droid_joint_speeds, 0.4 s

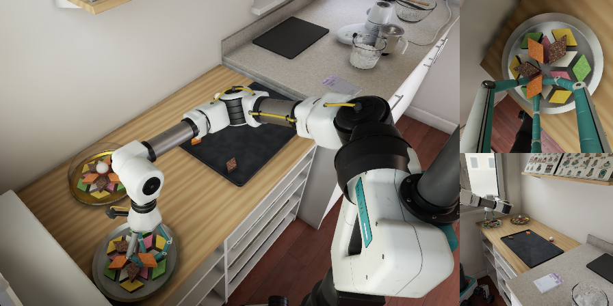R joints 61 39 -69 96 -109 81 -17, 521 -53 49, 9 23 -97, -35 -91 -24, 34, tips 0 -24 199, 18 10 199, -21 13 199. Torso joints 434. Base. Camera 243 302 915, 8 -66 -74, -99 -12 0

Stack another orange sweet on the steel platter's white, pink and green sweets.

[0.00, 0.00, 0.00, 0.00, 0.00, 0.00, 0.00, 0.89, 0.000, 0.000, 0.000, 0.000, 0.000, 0.000, 0.000, 0.000, 0.000, 0.000, 0.000, 0.000, 0.000]
